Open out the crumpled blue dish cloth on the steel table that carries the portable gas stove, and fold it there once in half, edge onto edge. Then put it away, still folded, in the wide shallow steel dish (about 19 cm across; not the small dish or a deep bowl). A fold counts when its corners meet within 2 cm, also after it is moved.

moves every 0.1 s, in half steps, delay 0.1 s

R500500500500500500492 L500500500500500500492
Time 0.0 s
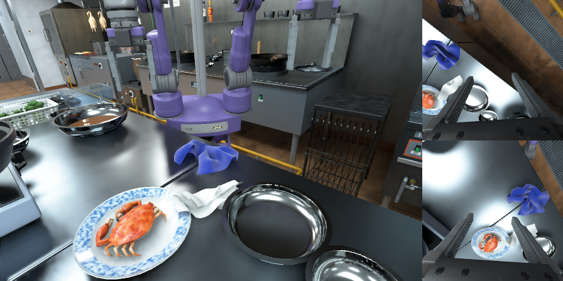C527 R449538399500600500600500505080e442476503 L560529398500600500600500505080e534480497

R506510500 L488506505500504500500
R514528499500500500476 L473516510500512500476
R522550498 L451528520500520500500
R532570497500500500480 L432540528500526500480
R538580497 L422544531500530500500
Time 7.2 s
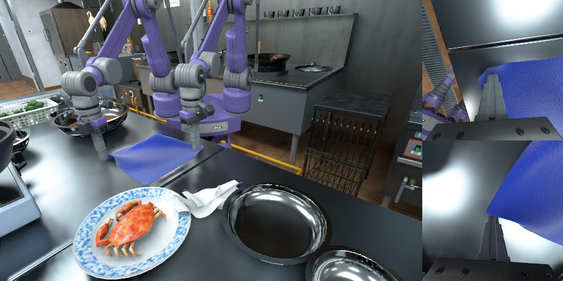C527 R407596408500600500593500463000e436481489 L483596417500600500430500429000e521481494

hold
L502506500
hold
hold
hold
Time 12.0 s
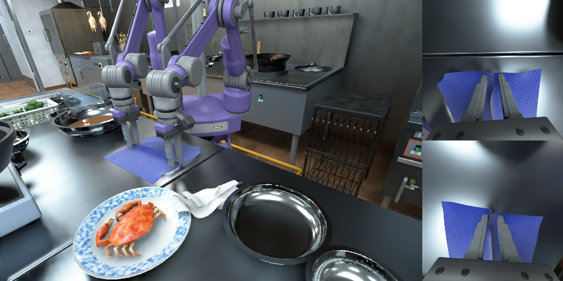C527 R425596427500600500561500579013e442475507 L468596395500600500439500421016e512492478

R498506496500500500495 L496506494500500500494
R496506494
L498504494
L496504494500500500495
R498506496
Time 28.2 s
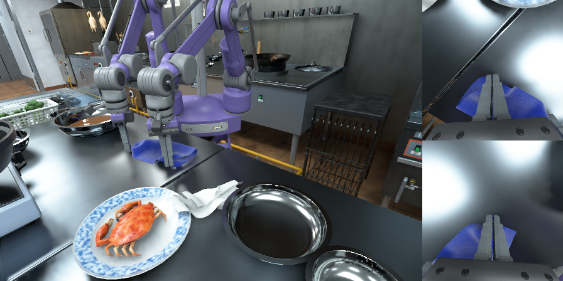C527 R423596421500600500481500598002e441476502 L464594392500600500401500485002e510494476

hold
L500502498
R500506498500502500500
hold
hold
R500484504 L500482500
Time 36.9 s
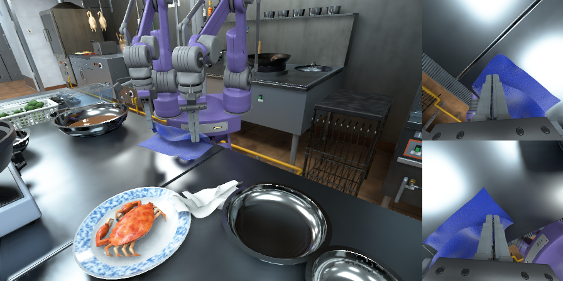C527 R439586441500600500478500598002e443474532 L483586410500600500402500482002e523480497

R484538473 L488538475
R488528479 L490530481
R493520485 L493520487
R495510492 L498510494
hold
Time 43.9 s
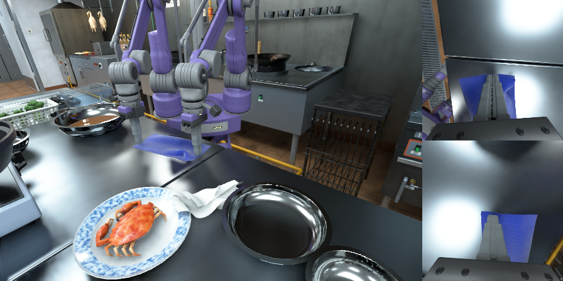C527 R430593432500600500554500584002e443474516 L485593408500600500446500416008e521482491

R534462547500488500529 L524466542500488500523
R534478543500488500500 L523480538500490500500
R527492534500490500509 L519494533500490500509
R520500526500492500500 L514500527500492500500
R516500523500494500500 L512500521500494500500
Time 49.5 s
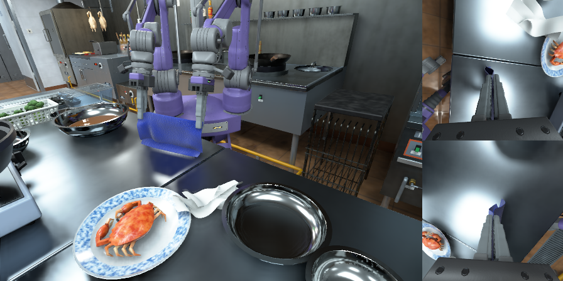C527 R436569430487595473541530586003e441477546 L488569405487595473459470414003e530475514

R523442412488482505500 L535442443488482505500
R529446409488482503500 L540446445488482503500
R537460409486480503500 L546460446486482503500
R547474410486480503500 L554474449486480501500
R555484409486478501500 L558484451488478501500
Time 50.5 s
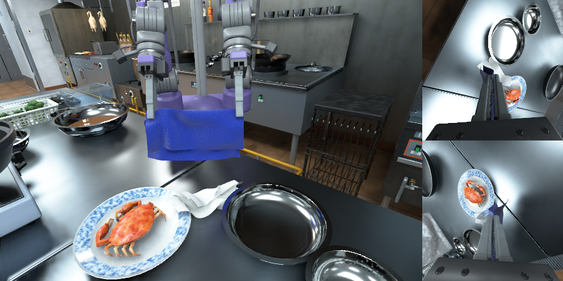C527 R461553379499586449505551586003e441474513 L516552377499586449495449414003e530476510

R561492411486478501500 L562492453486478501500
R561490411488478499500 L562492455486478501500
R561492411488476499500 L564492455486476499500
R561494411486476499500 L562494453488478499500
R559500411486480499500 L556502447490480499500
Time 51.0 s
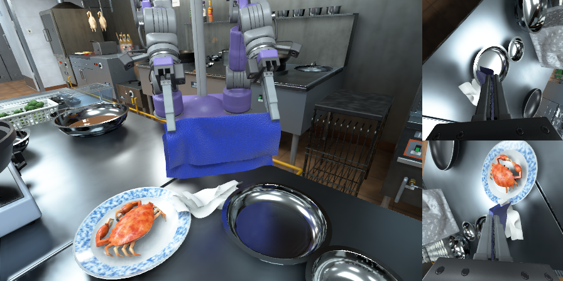C527 R478550354511579440487561578003e446480492 L534550364511579439513438422003e530477504

R557510411490484499500 L553510443490482499500
R555518409492486499500 L549518440490484499500
R555524409492486497500 L547524436492486497500
R555526411492486497500 L545526436494488497500
R551524415492486499500 L543524438494488499500
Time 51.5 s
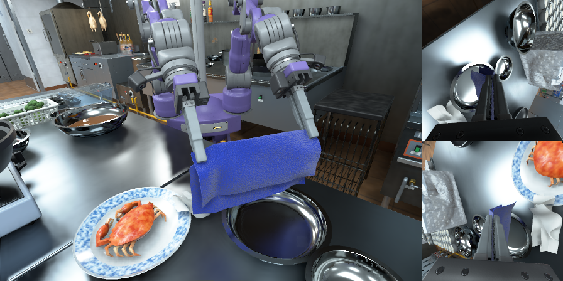C527 R494555329522574436477567570003e453493471 L548555347522573436523432430003e531482490

R541520432494490499500 L536520451494490499500
R530514451494494499500 L525514466496492498500
R516504475496496498500 L513506483
R503500494
hold
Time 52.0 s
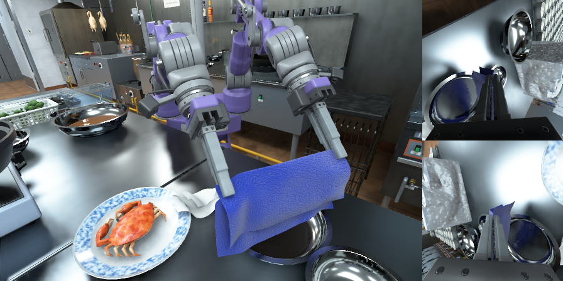C527 R503558315527571435473571565003e458509456 L555559337527571435528430435003e532489479

hold
hold
hold
R500500500 L500500500
hold
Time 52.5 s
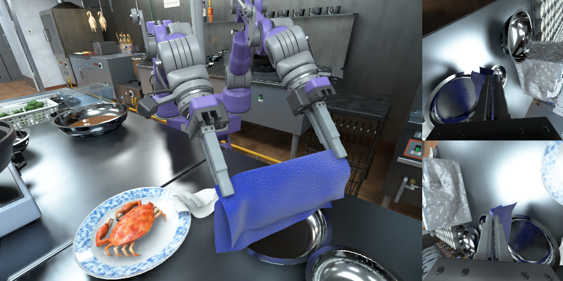C527 R503559315527571435473571565003e458509456 L555559337527571435528430435003e532489479

hold
hold
hold
hold
hold
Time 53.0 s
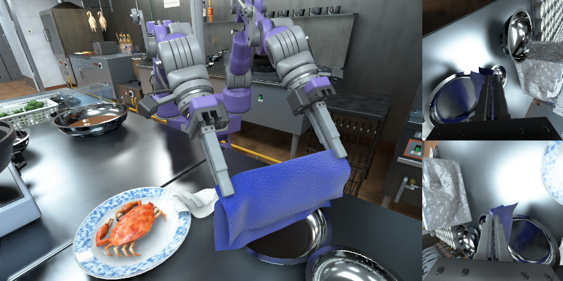C527 R503559315527571435473571565003e458509456 L555559337527571435527430435003e532489479

hold
hold
hold
hold
hold
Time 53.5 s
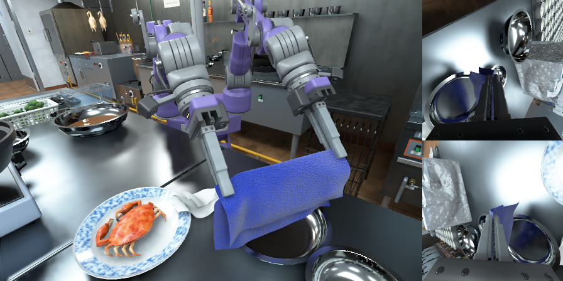C527 R503559315527571435473571565003e458509456 L555559337527571435527430435003e532489479

hold
hold
hold
hold
hold
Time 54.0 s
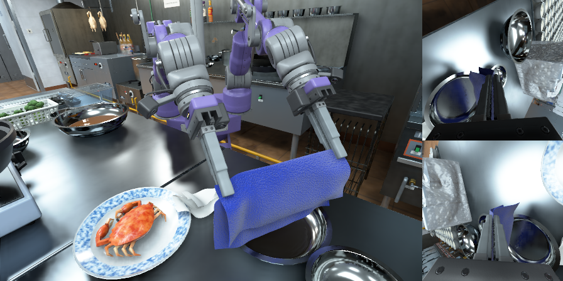C527 R503559315527571435473571565003e458509456 L555559337527571435527430435003e532489479

hold
R507506489 L507506489
R514514481 L514514481
R511528489 L513528489
R502538506 L504538506
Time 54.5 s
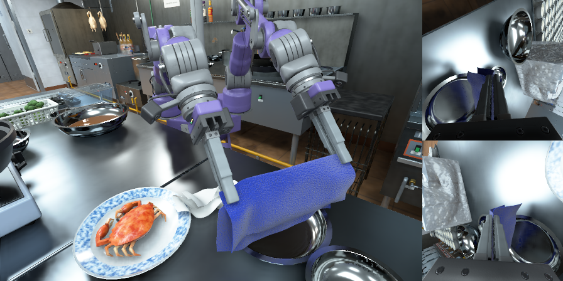C527 R505561313527571435473571565003e459512454 L557561335527571435528430435003e533490477

R492542529502500500500 L490542527502500500500
R486546543504500502500 L479546542504500502500
R486550547506500503500 L476550544506500501500
R488550547508500503500 L475550540508500503500
R492546543508500503500 L477546536508500503500
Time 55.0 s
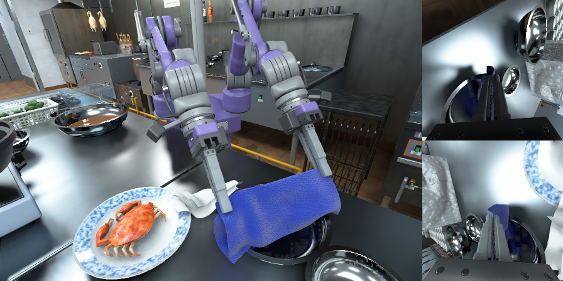C527 R502574322526573437472568567003e457506458 L553574343526573437528432432003e532489478

R493542537506498503500 L479542532506498503500
R496532528506498503500 L482532522504498502500
R498524518 L487524515504500502500
R499512508
R500504502 L498504502
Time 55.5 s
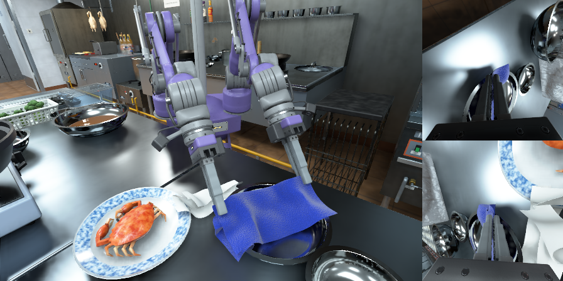C527 R501583330525576441470565570003e457502461 L548583350525577441530436430003e531489479

R500500500
hold
hold
R501482492494500499500 L505480492494500497500
R502460480488500495500 L513460483488500495500
R505440467481500492500 L520442474481500492500
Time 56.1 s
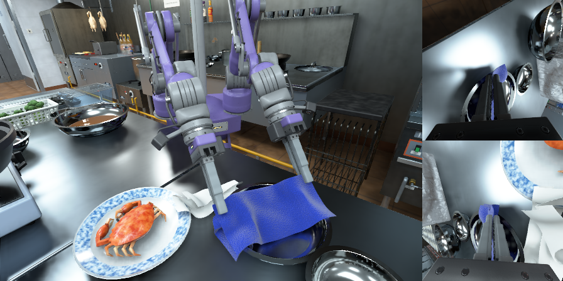C527 R501580329526574438471567568003e457502462 L549580349526574438529433432003e531488479

R510430455475500490500 L527430462475500490500
R515432443473500490500 L530432449475500490500
R519440436475500490500 L533440441475500490500
R521456436479500490500 L531456439479500492500
R521472440483500491500 L527472444483500493500
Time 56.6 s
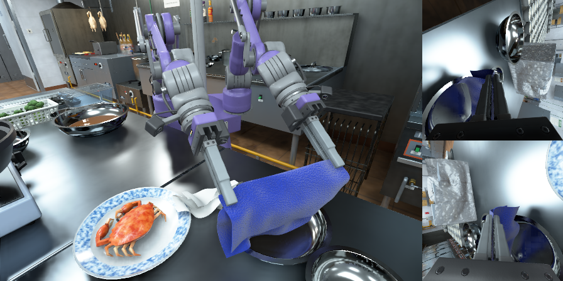C527 R505563314532557424477582553003e457503460 L557563336532557424522418447003e532488480

R518486454488500495500 L520486456488500495500
R513494469492500497500 L514494471494500497500
R507498485 L507498485496500498500
R502500496 L502500496
hold
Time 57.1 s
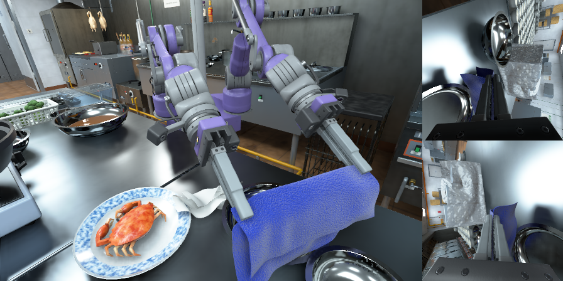C527 R508560305534550420481587546003e459512454 L561560327533550420520413454003e533492474

hold
hold
hold
hold
hold
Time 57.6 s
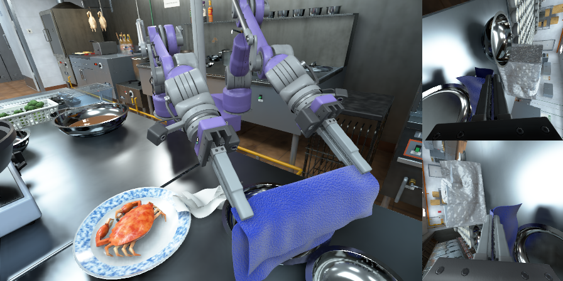C527 R508560305534550420481587546003e459512454 L561560327533550420520413454003e533492474

R495512510 L497512510
R490524523 L492524523
R483532538 L483532538
R478536550 L478536550
R477536558 L475536558502500500500
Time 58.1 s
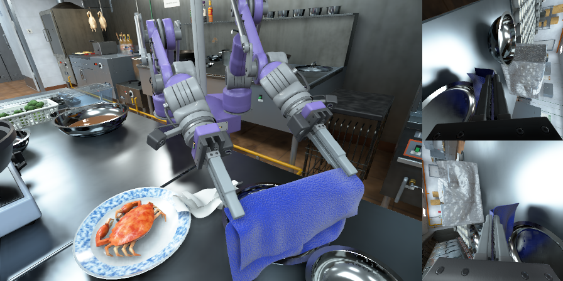C527 R505566311534550420481587546003e457507457 L558566333533550420520413454003e532491476

R477534560502500502500 L475534560
R479536558508500503500 L475536556506500501500
R483540556512500505500 L472540550512500505500
R490542547515500507500 L471542541517500507500
R495540539517500507500 L475542532517500507500
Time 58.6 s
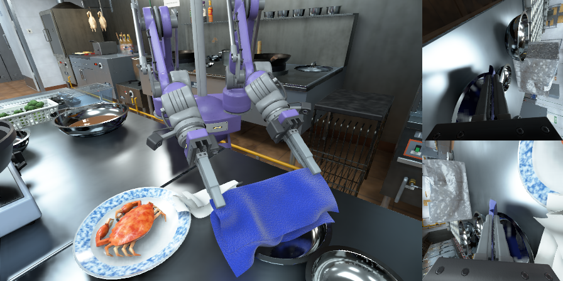C527 R500576327532555423478583551003e454498465 L551576349532555423521417449003e530487482

R498534528515500507500 L482534522515500507500
R499526518512500505500 L487524513512500505500
R501514510 L493514507
hold
hold
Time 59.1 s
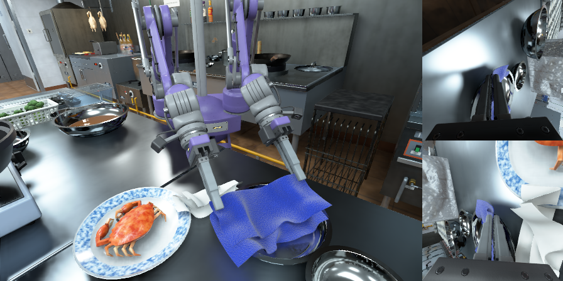C527 R499583333530564429475577559003e455497466 L547583353530564429525423441003e530487482

hold
hold
hold
L502498498
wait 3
R500500500500500500510 L500500500500500500505
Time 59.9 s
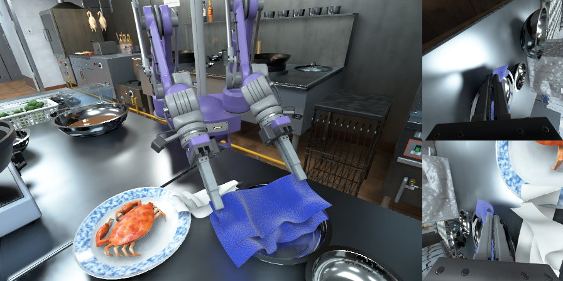C527 R499583333530564429475577559003e455497466 L547583353530564429525423441003e530487482

R500498500500500500505
R500498500500500500511 L500498500500500500514
R500496500 L500496500
R498494502500500500513 L498494504500500500509
R495492508 L497492508
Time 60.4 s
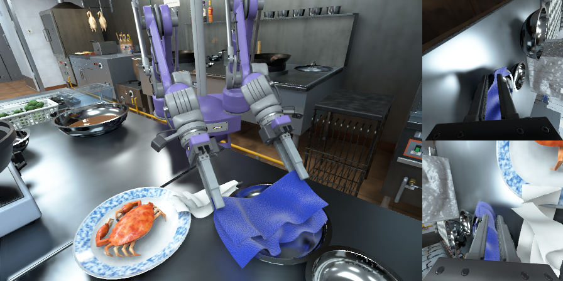C527 R499582333530564429475577559023e455497466 L547582353530564429525423441024e530487482

R490486521 L494486521
R483478536 L487478539
R478466544504500502512 L486466547504500502512
R477452540512500505500 L488454545512500505500
R479442532519500508522 L493442537519500508521
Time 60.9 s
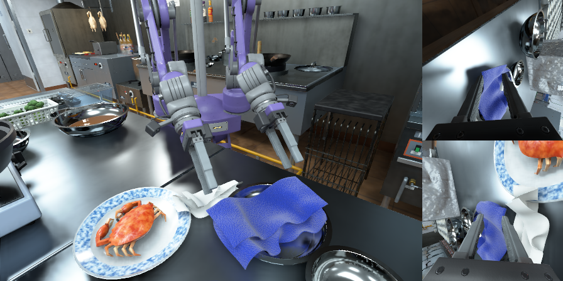C527 R495576341529566431475575561038e452491473 L544576362529566431526425439038e529482490

R482434524525500512500 L497432530525500512500
R483434517527500510518 L498434524525500510518
R487448513521500508500 L499448518521500508500
R493468509512500505500 L499468510512500505500
hold
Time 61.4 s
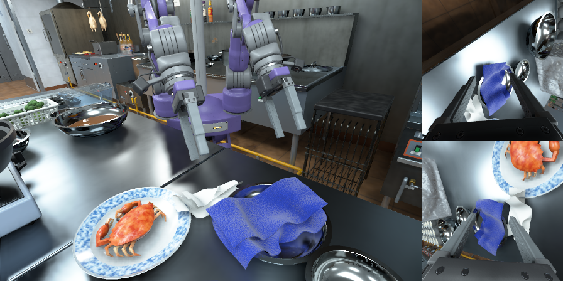C527 R491560347523581446469558575070e450487479 L543560369522581446532442425070e530478502

R500498500 L500498500502500500500
hold
hold
R500496498 L500496500
R500482498e500482498 L500482498e500482500
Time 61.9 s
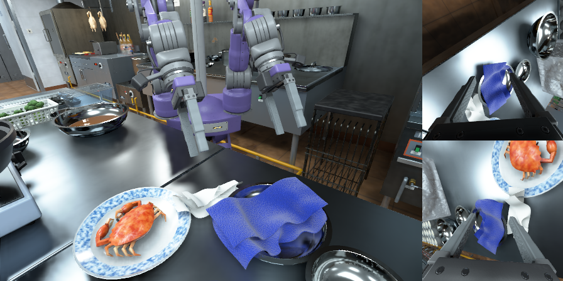C527 R491559347523582447468557575070e450487479 L543559369522582447532443424070e530478502

R500464498e500462498 L500464496498500500500e500462498
R500452496e500450498 L500452496e500452500
R500446496e500450498 L500448496e500452500
R500450498e500448498 L500450498e500452498
R500458500e500446496 L500458500e500450496
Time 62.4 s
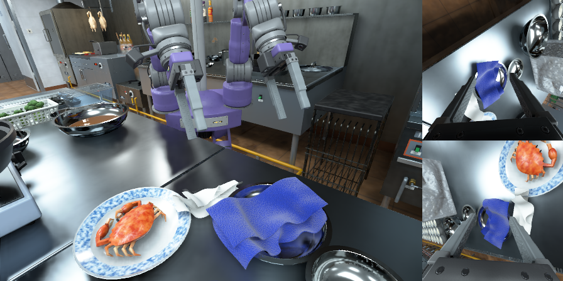C527 R490546346523582447468558575070e450477478 L543546368522582447532442425070e530468502

R500462500e500444496 L500462500e500450496
R500472500e500444496 L500472502e500450494
R500490504e501456494 L500490504e501460492
R500504506 L500502504502500500500
L500506504
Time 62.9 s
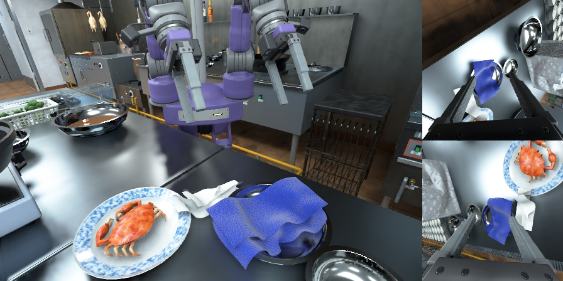C527 R490539346523582447469558575070e450462477 L543539369522582447532442425070e530455500

hold
hold
L500496498
L499504492500496502500
L499510490500490504500
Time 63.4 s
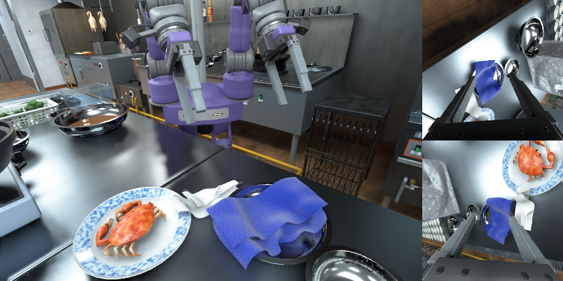C527 R490540347523582447468558575070e450462477 L543540369522582447532443425070e530455500

L497516486503482508500
L494524478505472512500
L494530472505468514495
L496532472505468514500
L496530474505468514493
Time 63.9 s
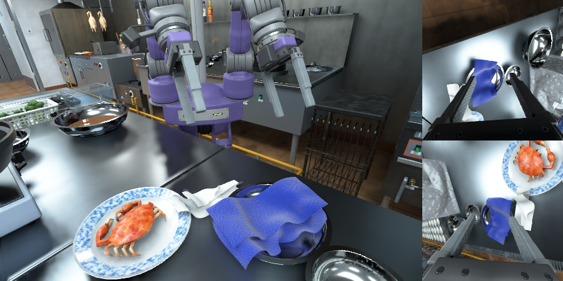C527 R490540347523582447468558575070e450462477 L542546364525586456554449433070e530458491

L494530476505468514500
L492530475505468514500
L492530473505468514500
L492530475503468514496
L492530475503468514500
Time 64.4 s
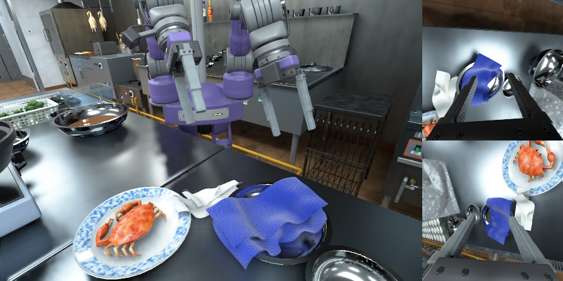C527 R490540347523582447468558575070e450462477 L540555356526591468578461451059e529465476

L492530475505468514500
L494532474505468514500
L494532474505468516496
L492530473505468516500
L492530473505468514500
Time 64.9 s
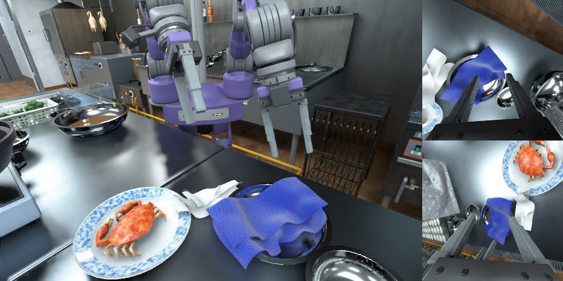C527 R490540347523582447468558575070e450462477 L538564349521596480594475477055e528474463

L492530475503468514500
L490530475503468514496
L492530475505468514500
L492530473505468514495
L492530473505468514500
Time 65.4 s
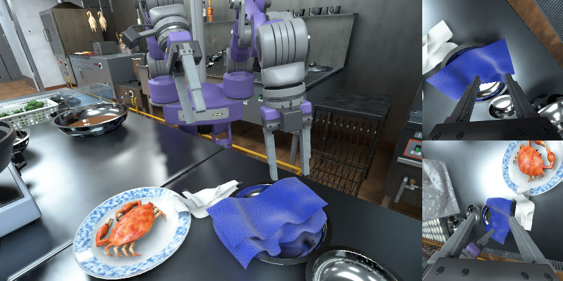C527 R490540347523582447468558575070e450462477 L536572342513599490599488507047e529486451

L490530473505468514500
L490530473503468514500
L492526475503472512500
L494520480503478510500
L495512488500486506500
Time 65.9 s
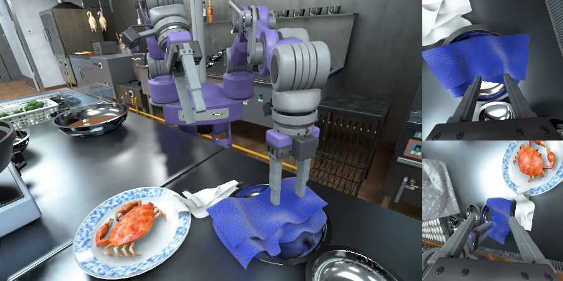C527 R490540347523582447468558575070e450462477 L533580335503600496594498535046e530503441

L498506496
hold
hold
hold
R500504500 L502496506500508496500
R502508500 L505492512497514492500
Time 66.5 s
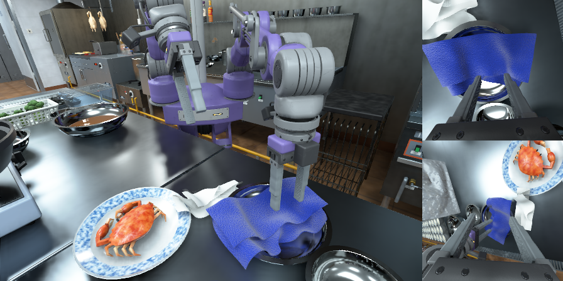C527 R490540347523582447468558575070e450462477 L533581334501600496592500539046e531506440

R502512500 L507490517495522488500
R502516500 L510488521495530484500
R502518498 L508486523495532482500
R500518498 L508486523495532482500
R500520500 L510486523495530482500
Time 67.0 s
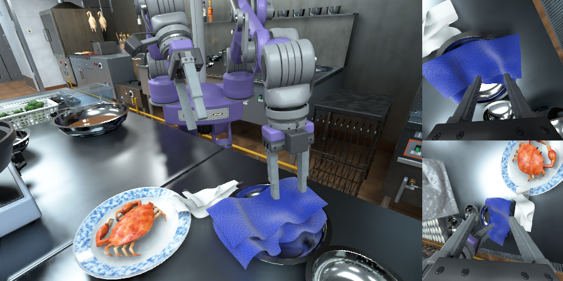C527 R491543347523582447468558575070e450463476 L535579339512599491598490517046e529494446

R502520500 L510486521493530483500
R502518498 L508486523493532483500
R502518498 L508486523495532482500
R502518498 L508486521495530482500
R502522498500500500496 L508490521495530482500
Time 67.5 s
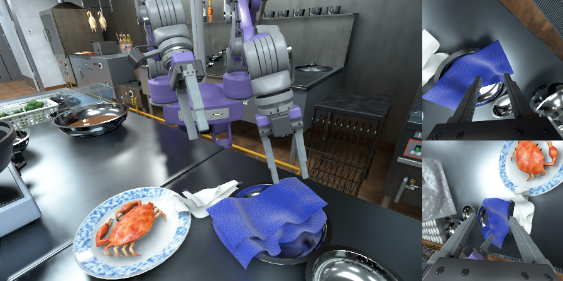C527 R491549346523582447468558575070e451464474 L537575345524595479596473489046e527481456

R502526498498500500500 L510496521495532482500
R504530498494500499492 L508500521493532483500
R504532496494500499500 L506502522493530483500
R504534496494500499496 L506502522494530480500
R504534496494500497500 L508504521495532482500
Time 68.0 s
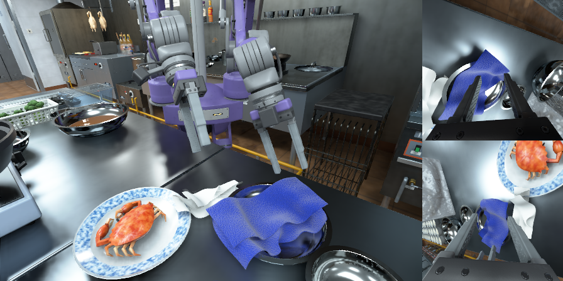C527 R492556346523580444469560573062e452466471 L540574351531588464582456464046e527473464

R504534496494500497496 L508504521495532482497
R504534498494500499500 L508504521495530482500
R504534496494500499496 L504504522493530483500
R502534496494500497500 L506504522493532483500
R502534496494500497494 L506504522495532482500
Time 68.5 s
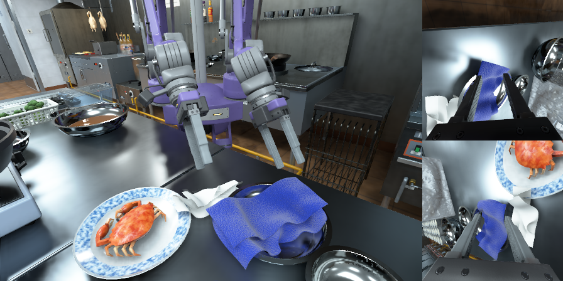C527 R493566345525575439470566569050e453468467 L541575358533580449559441445043e527468471

R504534498496500498500 L504504522495530482500
R504532498496500498500 L504504522495530484500
R504526496496500498500 L503502518495524486500
R502518498496500498500 L503502512497518490500
R500510500 L500502506
